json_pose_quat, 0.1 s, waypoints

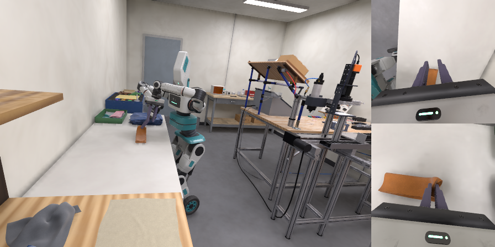R 398 -120 888, 60 -10 -79, -27 -96 -9, 11. L 457 224 1063, 18 -4 -98, 98 0 18, 30. Base. Camera 953 1465 1455, -52 -80 -29, -85 52 9
{"right": {"position": [0.398, -0.120, 0.888], "rotation": [0.002, 0.935, -0.146, 0.323], "gripper": 0.011}, "left": {"position": [0.457, 0.224, 1.063], "rotation": [0.077, 0.705, 0.703, 0.052], "gripper": 0.030}, "base": [0.000, 0.000, 0.000]}

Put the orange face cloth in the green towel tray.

{"right": {"position": [0.419, -0.144, 0.908], "rotation": [-0.009, 0.943, -0.066, 0.325], "gripper": 0.007}, "left": {"position": [0.456, 0.223, 1.063], "rotation": [0.077, 0.706, 0.702, 0.052]}}
